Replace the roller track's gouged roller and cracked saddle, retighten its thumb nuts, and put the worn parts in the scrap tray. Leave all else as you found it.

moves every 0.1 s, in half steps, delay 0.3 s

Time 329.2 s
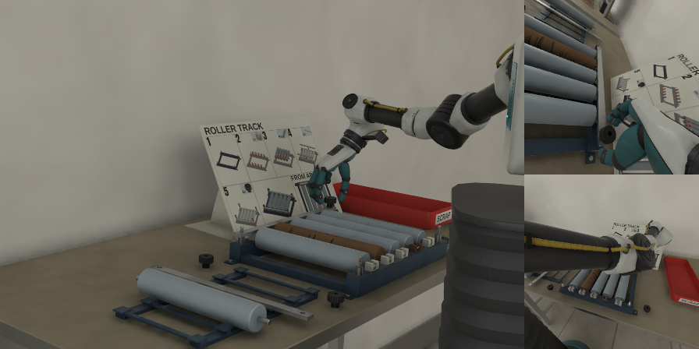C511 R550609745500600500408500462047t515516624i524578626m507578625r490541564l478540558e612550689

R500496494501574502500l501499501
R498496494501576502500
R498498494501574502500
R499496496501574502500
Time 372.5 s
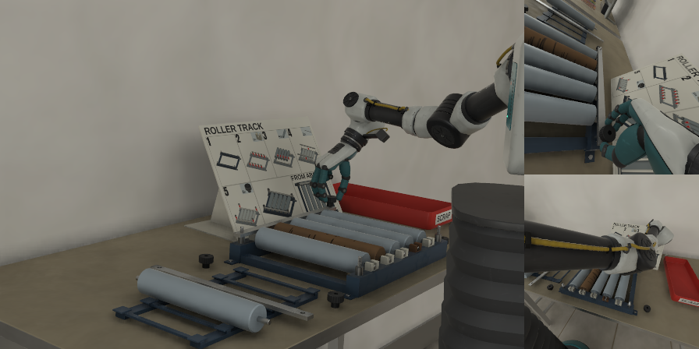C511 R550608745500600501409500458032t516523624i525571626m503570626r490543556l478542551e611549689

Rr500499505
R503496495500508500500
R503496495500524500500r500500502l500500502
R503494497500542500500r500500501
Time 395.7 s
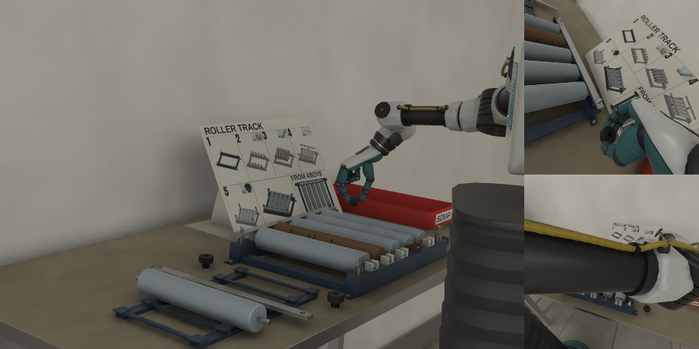C511 R567612756500600500400500506022t515527624i525564625m505564625r490543556l478541551e637544693

R501524496
R499516496
R501512496
R501508496
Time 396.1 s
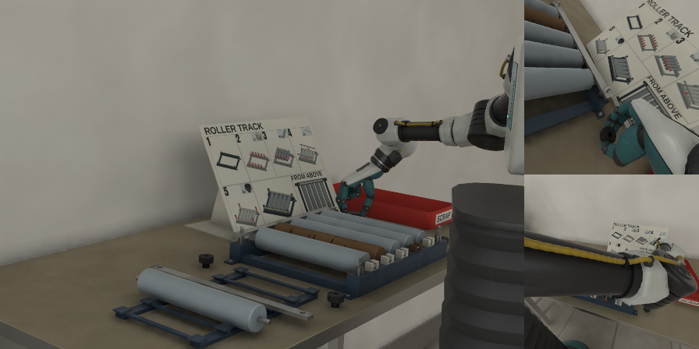C511 R568622756500600500400500508022t515527624i525564625m505564625r490543556l478541551e632551691

Ri495477491
hold
hold
hold
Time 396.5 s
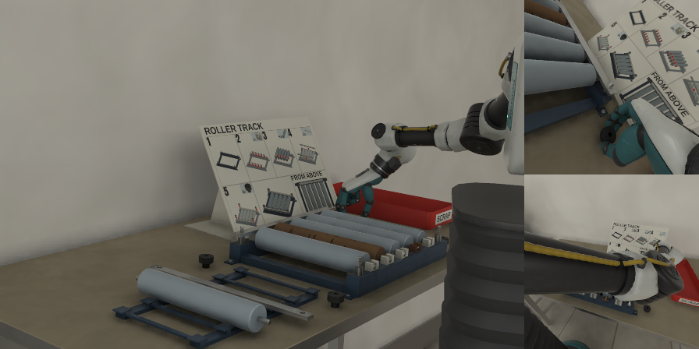C511 R567625756500600500400500508021t515527624i525564625m505564625r490543556l478541551e628553690

Rt502521493i499488496m501491496
R503500495t499500500i501500500m500500501
Rt499498500i500502500m500502500
R503496495t499496500i500504500m500504500
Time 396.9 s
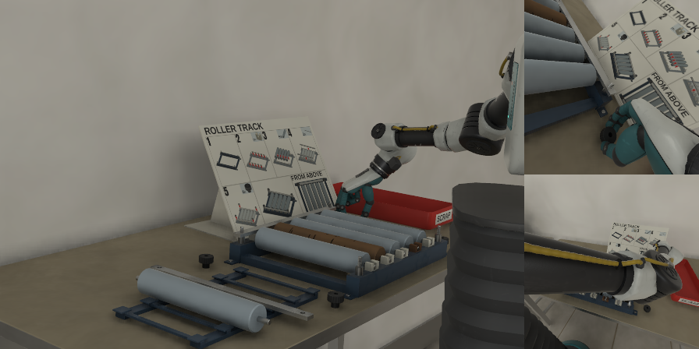C511 R567625756500600500400500508022t516527624i522565625m505564625r490543556l478541551e628553690

R503480495t500491500i499510500m500511500r500499502l500499502
R503460495t500487500i500514500m501515500r500497503l500499504
R501446496t500492500i501509500m501510500r500498506l500499503
R500442494t500497500i501503500r500499504l501499505
R500442494t500501500i501499500
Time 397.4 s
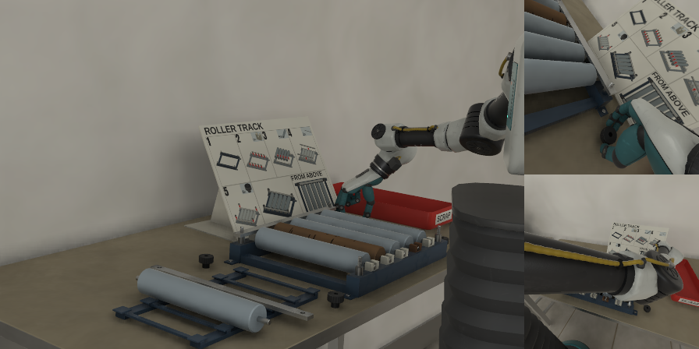C511 R568625756500600500400500508033t515522624i522570625m505569625r490542556l478541552e629553690

R500446494r500500502l501499504
R501462496r500500502l500500502
Rr500500502
Rr500500502l500500501
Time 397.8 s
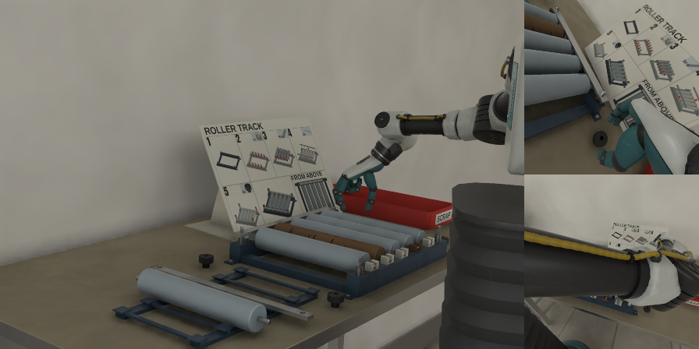C511 R568615756500600500400500508050t515514624i523579626m506579625r490540562l479539557e636547692

Rr500500502
hold
hold
hold
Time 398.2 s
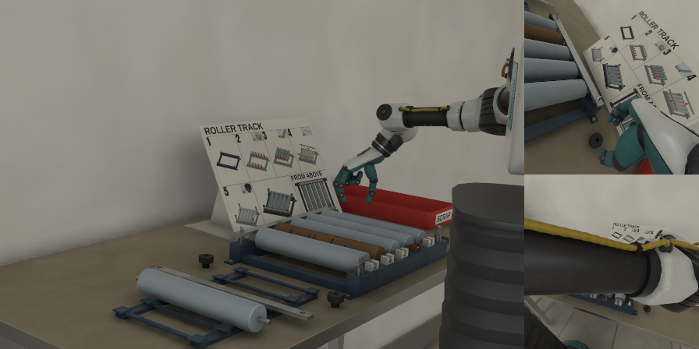C511 R568611756500600500400500508049t515515624i523579626m506579625r490540565l479539560e638543694

R492480492500504500500t500505500i500495500m500495500
R479464485500508500500
R465444476502512499500t500505500i500495500
R451436465502516499500t500504500i500495500m500496500
R441446450500518500500t500503500m500496500
R435464437500520500500t500503500m500496500
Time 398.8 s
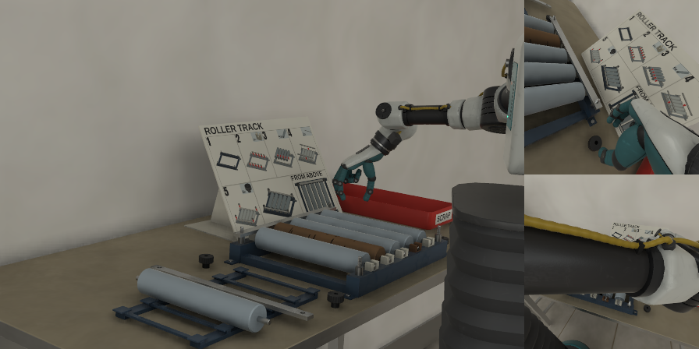C511 R566608755500600500401500510042t515518624i523575626m506576625r490540566l479539560e639541694

R431482429500522500500t501509499i500495499m500496499r500500499l500500499
R429486428500524500500t500502500i500499500m500499500r500500501l501500500
R426488427499524502500t500510498i500495499m500495499r500500499l500500499
R428490426499524502500t499497501i500502501m500501501r500500501l500500501
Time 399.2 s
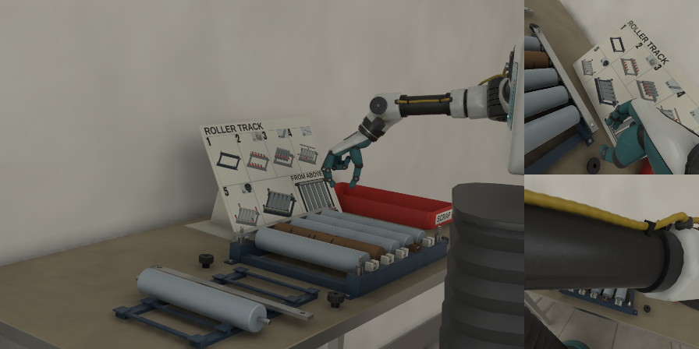C511 R556599747501600500402500521034t515522624i523570626m506571625r490540566l479539560e642536695

R432496425497522503500i500502500
R436500422495522503500
R439504421493520504500
R441506419493520504500l500500499
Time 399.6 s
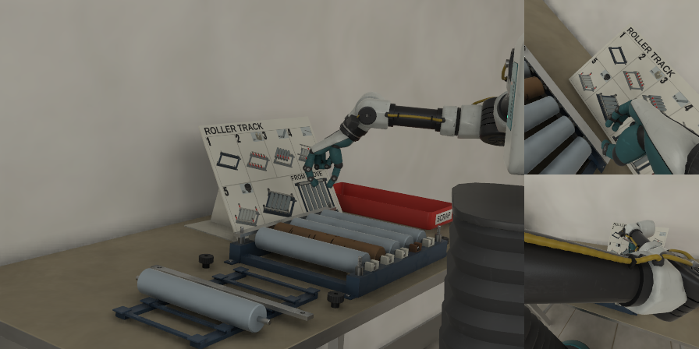C511 R542598734500600500407500536023t515529623i523567625m506567624r490540565l479539559e637551690

R441508419493520504500
R441508420493522504500
R447514427493520504500
R456524435493516504500
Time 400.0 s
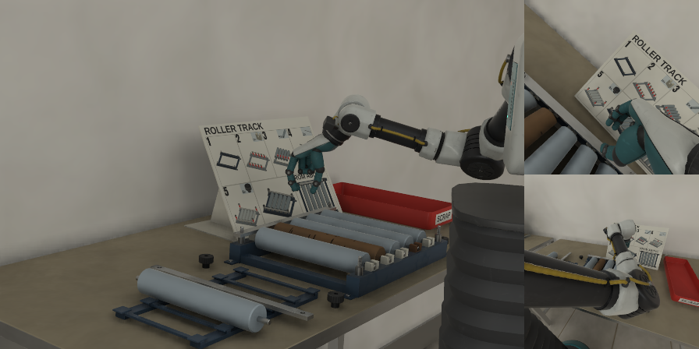C511 R530599719497600495413500549031t515524625i523570625m506570625r490540566l479539560e626567680

R472534456497510503500
R486538479
R497526495
R502510499500500500500
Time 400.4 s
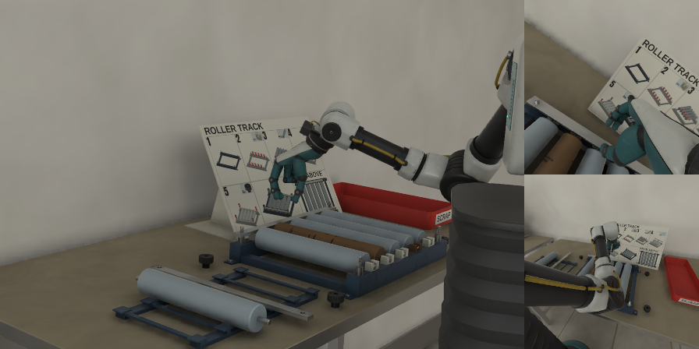C511 R519602705493599491420500560031t515524625i523570625m506570625r490540566l479539559e613578666

R501498498
hold
hold
hold
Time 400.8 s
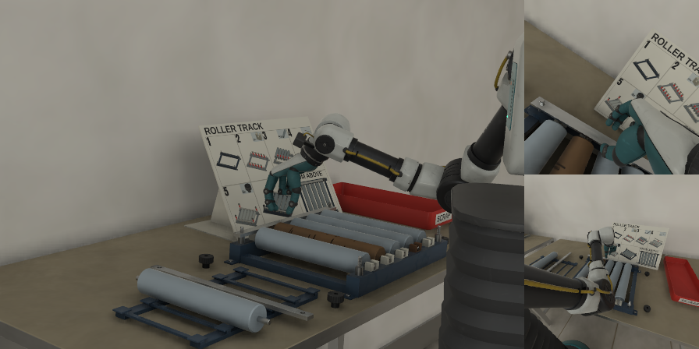C511 R517607703492599491421500561031t515524625i523570625m506570625r490540566l479539559e612581661

hold
R499498498
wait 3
R502502499
R502508499
